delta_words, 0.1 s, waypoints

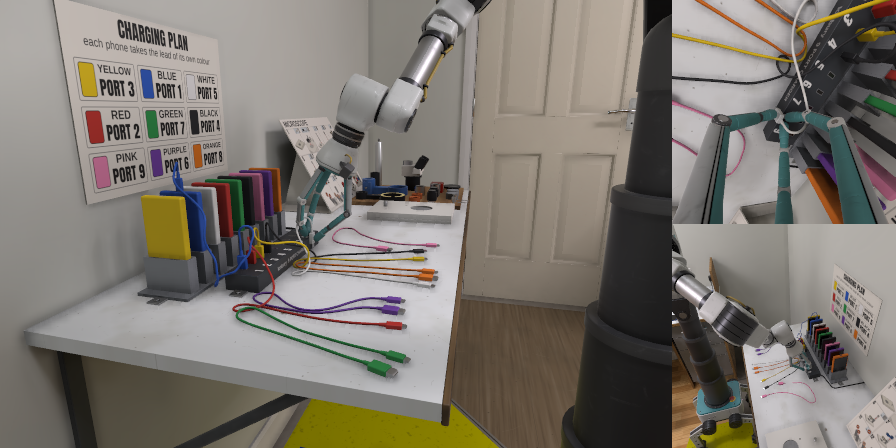R -61 245 892, -38 92 12, -87 -40 28, 12, tips 0 -19 201, 8 4 200, -8 5 199. Base. Camera 286, 0 25 97, 100 2 0

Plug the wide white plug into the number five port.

R right 1 up 2 tipleft 1 close 11t500505498i494497500m505496500 B500500500
